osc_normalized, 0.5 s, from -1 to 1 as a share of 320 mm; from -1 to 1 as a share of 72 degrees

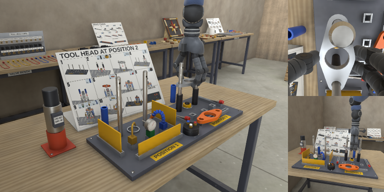R 847 -324 942, 0 0 -100, -99 -15 0, 53, tips 0 -38 176, 15 38 178, -15 38 178. Base. Camera 180 291 1213, 80 -48 -36, -51 -86 0

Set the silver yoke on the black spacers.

[0.000, -0.001, -0.092, 0.000, 0.000, 0.000, 0.49, 0.000, 0.000, 0.000, 0.000, 0.000, 0.000, 0.000, 0.000, 0.000, 0.000, 0.000, 0.000]
